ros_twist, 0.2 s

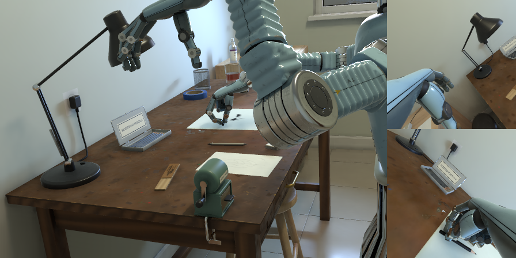R 639 -346 29, -5 -1 -100, 98 19 -5, 0, tips 16 81 125, 26 96 127, 7 98 127, -9 64 62, -21 62 54. L 485 351 357, 0 0 -100, -100 0 0, 108, tips 16 -23 126, 25 -155 127, 7 -155 127, -11 -156 122, -28 -156 103. Camera 84 1124 483, 40 -87 -29, -92 -39 -10

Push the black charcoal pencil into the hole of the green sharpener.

right_twist: {linear: {x: 0.025, y: -0.002, z: 0.008}, angular: {x: -0.06, y: 0.18, z: 0.13}}
right_gripper: {position: 0.000}
right_thumb: {thumb_x: 0.000, thumb_y: 0.000, thumb_z: 0.000}
right_index: {index_x: 0.000, index_y: 0.000, index_z: 0.000}
right_middle: {middle_x: 0.000, middle_y: 0.000, middle_z: 0.000}
right_ring: {ring_x: 0.000, ring_y: 0.000, ring_z: 0.000}
right_little: {little_x: 0.000, little_y: 0.000, little_z: 0.000}
left_twist: {linear: {x: 0.000, y: 0.000, z: 0.000}, angular: {x: 0.00, y: 0.00, z: 0.00}}
left_gripper: {position: 0.108}
left_thumb: {thumb_x: 0.000, thumb_y: 0.000, thumb_z: 0.000}
left_index: {index_x: 0.000, index_y: 0.000, index_z: 0.000}
left_middle: {middle_x: 0.000, middle_y: 0.000, middle_z: 0.000}
left_ring: {ring_x: 0.000, ring_y: 0.000, ring_z: 0.000}
left_little: {little_x: 0.000, little_y: 0.000, little_z: 0.000}
